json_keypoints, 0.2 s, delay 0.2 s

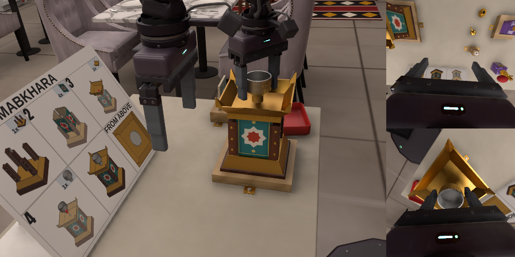R 419 75 956, 0 -1 -100, 64 77 -1, 68. L 495 332 1021, 0 0 -100, 0 100 0, 110. Camera 297 763 1296, 31 -79 -53, -94 -32 -8
{"right": {"points": [419.7, 76.8, 1076.5, 390.9, 41.6, 957.0, 447.5, 109.3, 956.0]}, "left": {"points": [494.8, 332.6, 1140.9, 494.5, 397.3, 1020.8, 494.6, 267.3, 1021.0]}}

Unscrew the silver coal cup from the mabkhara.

{"right": {"points": [420.7, 77.2, 1076.6, 378.4, 59.2, 957.3, 460.3, 92.0, 955.9]}, "left": {"points": [494.7, 332.4, 1140.9, 494.5, 397.4, 1020.9, 494.6, 267.4, 1021.0]}}
